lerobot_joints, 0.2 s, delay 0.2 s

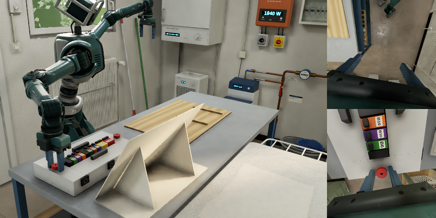R joints 105 122 -99 56 -99 88 -118, 11 -784 73, 0 0 -100, 80 -61 0, 38. L joints 139 51 -114 81 -63 110 -117, 446 343 392, 0 0 -100, -57 82 0, 110. Torso joints 419. Base. Camera 213 -1745 624, 16 93 -34, 99 -16 4
{"right_j1.pos": 105.0, "right_j2.pos": 122.4, "right_j3.pos": -99.2, "right_j4.pos": 55.9, "right_j5.pos": -98.8, "right_j6.pos": 88.3, "right_j7.pos": -118.4, "right_grip.pos": 34, "left_j1.pos": 139.2, "left_j2.pos": 51.0, "left_j3.pos": -114.0, "left_j4.pos": 80.7, "left_j5.pos": -62.8, "left_j6.pos": 110.2, "left_j7.pos": -116.9, "left_grip.pos": 100, "t1.pos": 419.1, "forward.pos": 0.0, "left.pos": 0.0, "turn_left.pos": 0.0}

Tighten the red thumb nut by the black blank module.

{"right_j1.pos": 103.2, "right_j2.pos": 122.2, "right_j3.pos": -99.2, "right_j4.pos": 56.0, "right_j5.pos": -97.2, "right_j6.pos": 87.7, "right_j7.pos": -141.2, "right_grip.pos": 34, "left_j1.pos": 139.3, "left_j2.pos": 50.8, "left_j3.pos": -113.9, "left_j4.pos": 80.3, "left_j5.pos": -62.7, "left_j6.pos": 110.5, "left_j7.pos": -117.0, "left_grip.pos": 100, "t1.pos": 417.2, "forward.pos": 0.1, "left.pos": 0.1, "turn_left.pos": 0.0}
